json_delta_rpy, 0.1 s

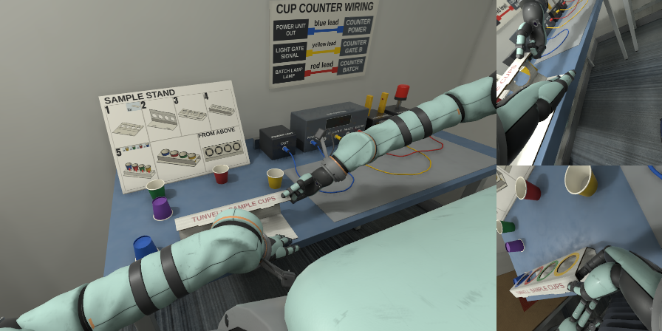R 447 -53 87, -13 99 -6, 37 -1 -93, 0, tips 13 33 104, 14 43 104, 6 38 53. L 330 31 -4, -11 -5 -99, -69 72 4, 25, tips 46 -87 62, 22 -120 81, 3 -129 85. Base. Camera 53 185 444, 80 -31 -51, -38 -93 -4

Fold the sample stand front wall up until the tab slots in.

{"right": {"position": {"x": -3.7, "y": 0.1, "z": -1.8}, "rotation": {"roll": 0.1, "pitch": -3.3, "yaw": 0.4}}, "left": {"grip": 0.12}}
